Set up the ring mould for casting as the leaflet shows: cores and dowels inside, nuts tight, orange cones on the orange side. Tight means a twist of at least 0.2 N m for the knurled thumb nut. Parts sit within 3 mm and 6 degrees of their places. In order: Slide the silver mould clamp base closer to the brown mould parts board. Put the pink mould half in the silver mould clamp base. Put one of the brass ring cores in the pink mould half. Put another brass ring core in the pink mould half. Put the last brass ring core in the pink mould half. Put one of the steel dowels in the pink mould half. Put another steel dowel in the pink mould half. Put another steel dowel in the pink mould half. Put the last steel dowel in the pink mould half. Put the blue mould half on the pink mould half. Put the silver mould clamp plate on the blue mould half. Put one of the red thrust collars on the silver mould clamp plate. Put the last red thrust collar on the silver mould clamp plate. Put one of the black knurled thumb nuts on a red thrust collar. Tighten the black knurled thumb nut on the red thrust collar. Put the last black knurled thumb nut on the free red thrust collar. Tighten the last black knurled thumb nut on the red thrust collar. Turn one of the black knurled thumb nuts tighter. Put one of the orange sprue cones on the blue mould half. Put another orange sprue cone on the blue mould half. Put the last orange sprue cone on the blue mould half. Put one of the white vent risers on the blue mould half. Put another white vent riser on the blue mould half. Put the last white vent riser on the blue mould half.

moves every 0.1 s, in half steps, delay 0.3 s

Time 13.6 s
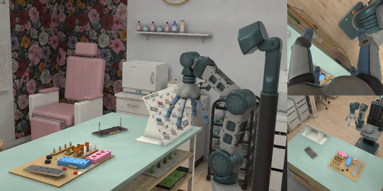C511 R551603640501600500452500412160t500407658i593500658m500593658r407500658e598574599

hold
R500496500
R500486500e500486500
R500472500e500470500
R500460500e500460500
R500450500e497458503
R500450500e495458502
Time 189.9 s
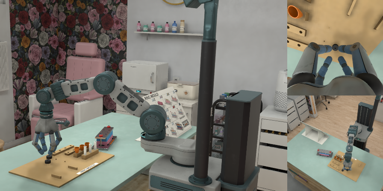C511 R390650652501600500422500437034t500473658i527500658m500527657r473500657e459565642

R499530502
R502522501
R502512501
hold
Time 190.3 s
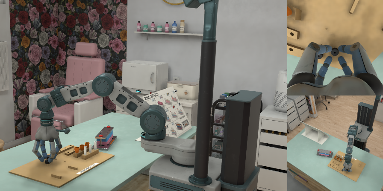C511 R391659651500600499422500437034t500473658i527500658m500527657r473500657e458568642

R500500500
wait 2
Rt500505500i495500500m500495500r505500500
hold
Rt500505500i495500500m500495500r505500500
Rt500505500i495500500m500495500r505500500
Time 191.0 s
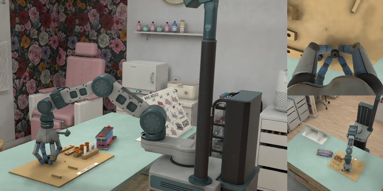C511 R391661651500600500422500437034t500473658i526500658m500527657r473500657e457569643

Rt500506500i495500500m500495500r505500500
Rt500502499i499500499m500499499r501500499
Rt500505497i492500496m500492496r508500496
Rt500509494i486500492m500485492r515500492
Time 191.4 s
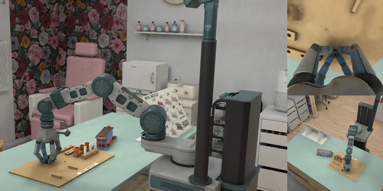C511 R391661651500600500422500437024t500479658i521500658m500522658r478500658e457569642

R500498500t500512494i481500490m500481490r519500490
R500492500i482500491
R498490499
R498490499
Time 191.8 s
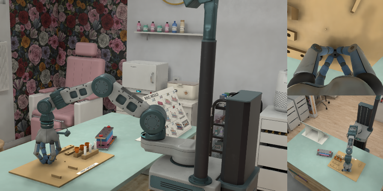C511 R391661651500600500423500437021t500480657i519500657m500521657r480500657e457569642

hold
hold
hold
R506490506500498500500
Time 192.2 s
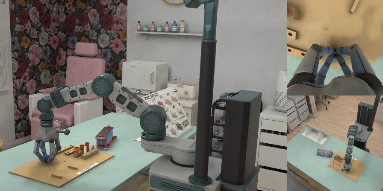C511 R390659651500600500422500437021t500481657i519500657m500520657r480500657e458568642

R516478516500494500500
R528470531500486500500
R539466541500478500500
R551466554500466500500
R559466562500456500500
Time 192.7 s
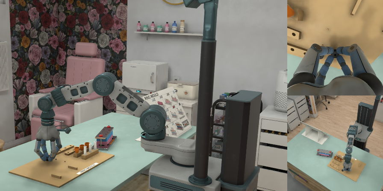C511 R391658652500600500423500436021t500481657i519500657m500520657r480500657e459566643

R566464573501446498500
R568464578501438498500
R571468582499434497500
R573472582499432497500
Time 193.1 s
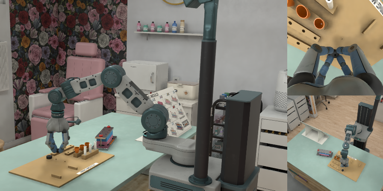C511 R402650663499600500441499419021t500481657i519500657m500520657r480500657e469558650

R573474582500430500500
R572476580500430500500
R574480580501434498500
R575486578501440498500
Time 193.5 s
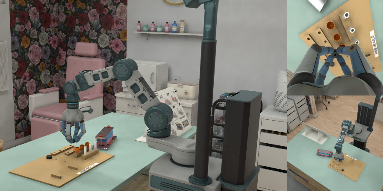C511 R417643680500600500485500401021t500481657i519500657m500520657r480500657e481552659

R570490573500450500500
R561494563500462500500
R551504549501472498500
R538512536501480498500
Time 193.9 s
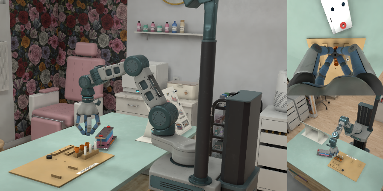C511 R433639697500600500533500405021t500481657i519500657m500520657r480500657e494548668

R524516523500490500500
R513516513
R504510506
hold
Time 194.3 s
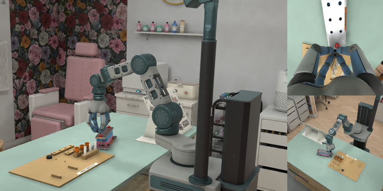C511 R445639708501600500553500415021t500481657i519500657m500520657r480500657e501547673

R500500500
hold
hold
R500502500
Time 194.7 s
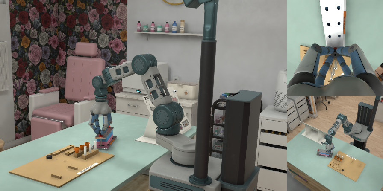C511 R446642710500600500554500416021t500481657i519500657m500520657r480500657e501547674

R501504503
R501506503500498500500
R501508503
R502506501
hold
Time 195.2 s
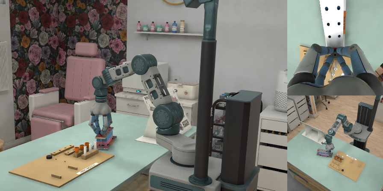C511 R446642710500600500554500416021t500481657i519500657m500520657r480500657e501548674

Rt500510496i483501491r518501491
Ri483501491r518501491
Ri483501491r518501491
R498502499500508500500t500511495i481501490m499480490r519501490
R498502499500546500500t500512494i480501489m499479489r521501489
R500500500500588500500i480501489m499479489r521501489
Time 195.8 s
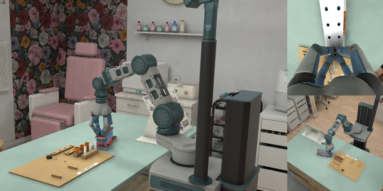C511 R447643710500600500555500416021t500480657i519500657m500520657r480500657e501548675

R500500500500608500500i480501489m499479489r521501489
R500502500500612500500i480501489m499479489r521501489
R498502499501612498500i480501489m499479489r521501489
R498500499501612498500i480501489m499479489r521501489
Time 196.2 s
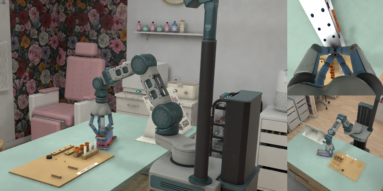C511 R447643710500600500525500403020t500481657i519500657m500520657r480500657e501547674

R498500499500612500500i480502489m499479489r521502489
R497500501500614500500i480502489m499479489r520502489
R497502501500612500500i480502489m499479489r521502489
R497502501500612500500i480502489r520502489
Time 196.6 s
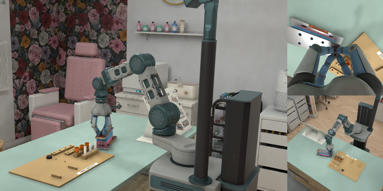C511 R447643710501600500438500422020t500481657i519500657m500520657r480500657e499547672

R500502500500612500500i480502489r520502489
R500502500500612500500i480502489r520502489
R499502502500612500500i480502489r521502489
R499502502500612500500i480502489r521502489
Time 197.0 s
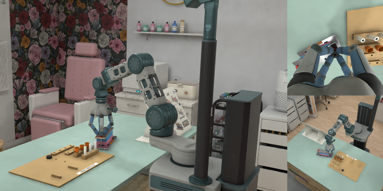C511 R446643710500600499400500493020t500480657i519500657m500520657r480500657e497546670

R499502502500614500500i480502489r521502489
R499500502500614500500i480502489r521502489
R499500502500612500500i480502489r521502489
R501500503500612500500i480502489r521502489
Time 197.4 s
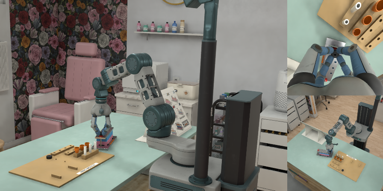C511 R446643710500600500427500569020t500480657i519500657m500520657r480500657e495546667

R501500503500612500500i480502489r521502489
R501500503500612500500i480502489r521502489
R499500502500612500500i480502489r521502489
R500500500500612500500i480502489r521502489
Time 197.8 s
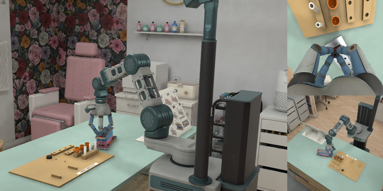C511 R446643710500600500502500600020t500480657i519500657m500520657r480500657e493546665

R500502500500612500500i480502489r521502489
R500502500500612500500i480502489r521502489
R500502500502612501500i480502489r521502489
R500502500502612501500i480502489r521502489
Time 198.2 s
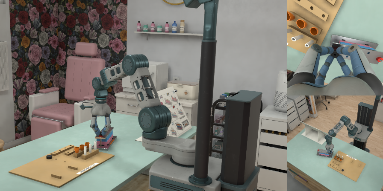C511 R446643710500600500568500574020t500480657i519500657m500520657r480500657e491547663

R500502500500614500500i480502489r521502489
R500502500500606500500i480502489r521502489
R500502500500566500500i480502489r521502489
R500502500500524500500i480502489r521502489
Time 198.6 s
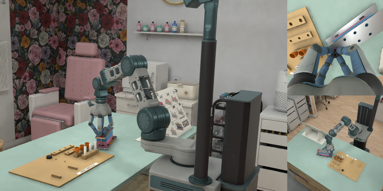C511 R446643711500600501599500490020t500480657i519500657m500520657r480500657e489548661

Ri480502489r521502489
Ri480502489r521502489
Ri480502489r521502489
Rt500506497i490501495m500489495r511501495
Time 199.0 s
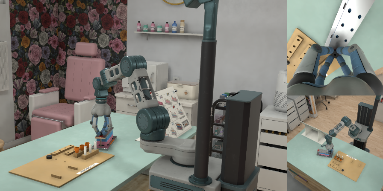C511 R447643711500600500587500451020t500480657i519500657m500520657r480500657e489548660

Rt500499500i499500500m500501500r499500500
Rt500498500i502500500m500502500r498500500
Rt500496500i504500500m500504500r496500500
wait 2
Rt500499500i502500500
Rt500499500i502500500m500501500r499500500
R500500500500476500500t500499500r499500500
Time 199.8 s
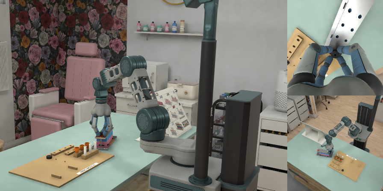C511 R447644710500600500587500451027t500477657i522500657m500523657r477500657e489548660

R500500500500430500500
R500500500500398500500
R498500499500388500500t500499500
R500500500500388500500
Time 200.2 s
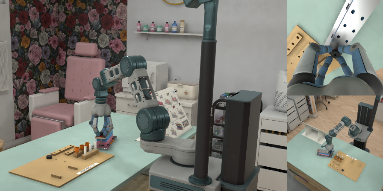C511 R446644710500600500593500464031t500475657i525500657m500525657r475500657e489548660

R500500500500388500500
R500500500500386500500
R500500500500386500500
R503500499500388500500
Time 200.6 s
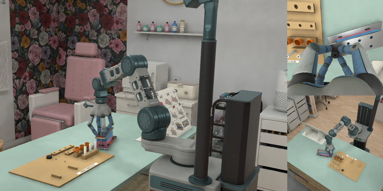C511 R446644710500600500590500543032t500474657i525500657m500525657r475500657e490548662

R503500499500388500500
R500500500500386500500
R498502499498386499500
R500502500498388499500
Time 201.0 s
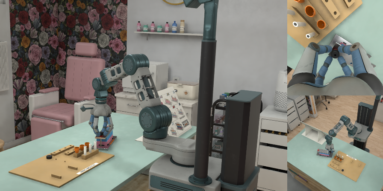C511 R446644710500600500538500592032t500474657i525500657m500525657r475500657e492547664

R500500500500388500500
R500500500500388500500
R500500500500386500500
R499500502500386500500
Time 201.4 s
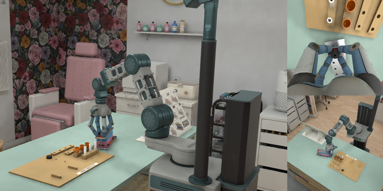C511 R446644710500600499457500590032t500474657i525500657m500525657r475500657e493547666

R500500500500388500500
R500500500500388500500
R500500500500388500500
R499500502500388500500
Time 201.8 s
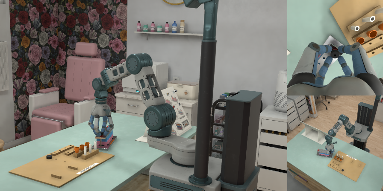C511 R446644710500600500404500529032t500474657i525500657m500525657r475500657e495546668

R500498500500386500500
R500498500500386500500
R500500500500388500500
R500500500500388500500
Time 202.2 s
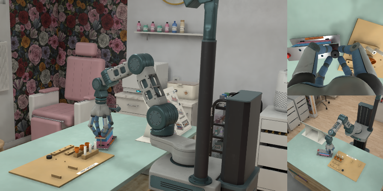C511 R446644710500600500420500440032t500474657i525500657m500525657r475500657e497547670

R500500500500386500500
R501500498500386500500
R503500499500388500500
R502500501500412500500
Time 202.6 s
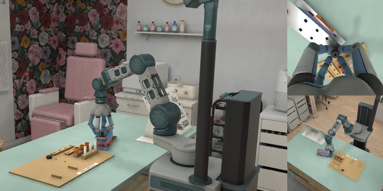C511 R446644710501600500481500402032t500474657i525500657m500525657r475500657e499547673

R500500500500456500500
hold
hold
hold
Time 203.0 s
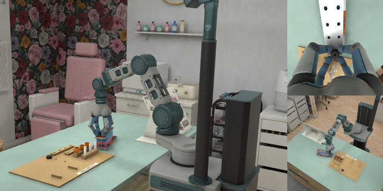C511 R447644710501600500554500416032t500474657i525500657m500525657r475500657e501548674

Rt500504500i496500500m500496500r504500500
hold
Rt500504500i496500500m500496500r504500500
Rt500504500i499500500m500496500r504500500
Rt500504500i501500500m500496500r504500500
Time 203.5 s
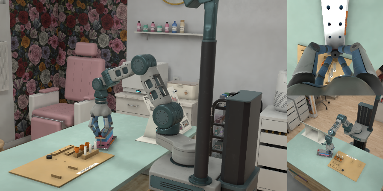C511 R446644710501600500559500419032t500474657i525500657m500525657r475500657e501548674

Rt500500499i499500500m500499500r501500500
Rt500505497i490500496m500492496r508500496
Rt500509495i483500492m500486492r514500492
R500500500500508500500m500486493r514500493
R500498500499546502500r514500493
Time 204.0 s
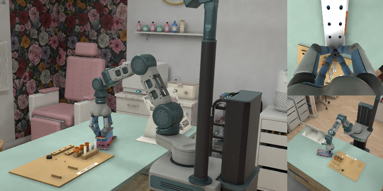C511 R446644710501600500558500419023t500478657i523500658m500521658r479500658e501548674

R500498500499588502500
R500498500500608500500t500509496i484500493m500485493r515500493
R500498500501614498500t500511495i482500491m500483491r517500491
R500498500500614500500t500512495i480500490m500481490r519500490
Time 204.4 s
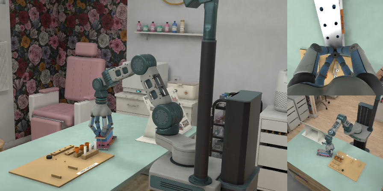C511 R446644710500600500539500408021t500480656i521500657m500519657r480500657e501548674

R500498500500614500500
R500498500500614500500
R500498500500612500500t500512494r520500489
R500500500500612500500
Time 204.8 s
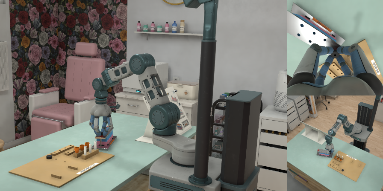C511 R446644710500600500458500409020t500480656i521500657m500519657r480500657e499547672

R500500500498614499500
R500500500498614499500
R501500498500612500500
R501500498500612500500
